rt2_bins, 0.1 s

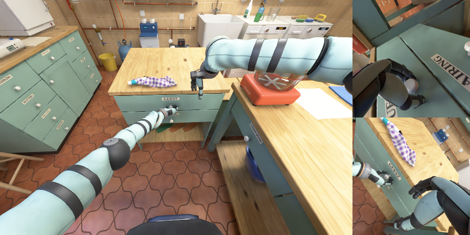R 633 -121 919, -13 -3 -99, 97 21 -13, 58, tips 13 4 105, 18 74 105, 4 74 105. L 774 -5 693, 94 4 -34, -4 100 1, 31, tips 13 -15 104, 18 -61 105, 4 -58 101. Base. Head -3 34. Camera 220 -5 1243, 64 -4 -76, -5 -100 1

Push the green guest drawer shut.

0 128 128 128 128 128 128 70 128 128 128 128 128 128 128 128 128 128 128 128 128 128 128 94 126 126 128 128 128 128 128 126 128 128 128 128 128 128
